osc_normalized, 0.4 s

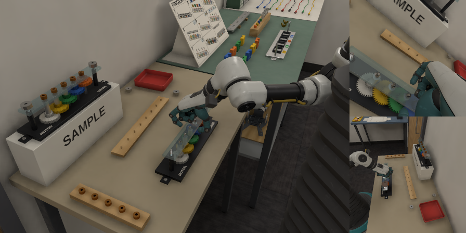R 368 -334 62, 0 3 -100, 74 -67 -2, 31, tips 16 15 107, 16 79 108, 7 44 74, -10 40 65, -22 39 60. Base. Camera 605 302 608, -23 -77 -59, -96 28 0

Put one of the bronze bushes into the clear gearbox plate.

[-0.005, 0.002, 0.095, 0.000, 0.000, 0.000, 0.35, 0.000, 0.000, 0.000, 0.000, 0.000, 0.000, 0.000, 0.000, 0.000, 0.000, 0.000, 0.000, 0.000, 0.000, 0.000, 0.000, 0.000, 0.000]
